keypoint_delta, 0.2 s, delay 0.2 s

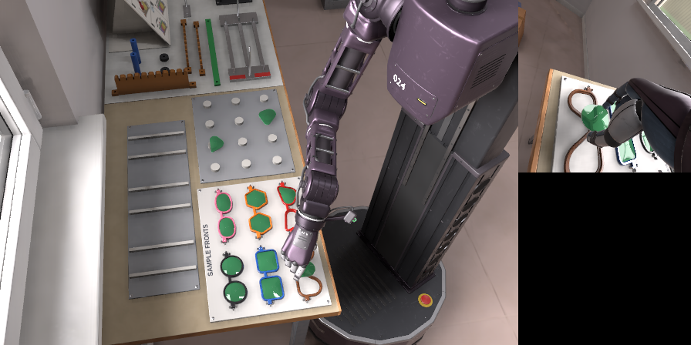R 102 1084 507, -1 100 -2, -42 -2 -91, 27, tips 13 11 105, 12 66 105, 6 37 59, -8 34 52, -18 34 47. Base. Camera 1119, 0 82 58, 100 -1 0

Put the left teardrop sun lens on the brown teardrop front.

R509509472494500485506500512t500503500i500497500m500500500r500500500l500500500 B500500500
